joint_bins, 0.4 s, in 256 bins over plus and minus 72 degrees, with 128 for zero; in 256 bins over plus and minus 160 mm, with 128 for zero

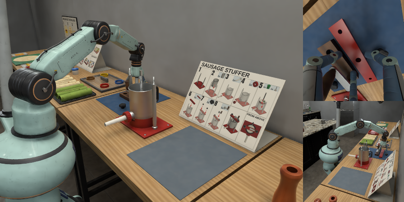R joints -21 54 57 -1 66 82, 583 235 48, -7 0 -100, 49 -87 -4, 64, tips 0 -40 146, 35 20 146, -35 20 146. Torso joints 277. Base. Camera -196 -913 566, 57 72 -40, 78 -62 -3

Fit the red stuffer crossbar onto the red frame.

128 129 127 128 127 128 114 128 128 128 128 128 128 128 128 128 128 128 128 128
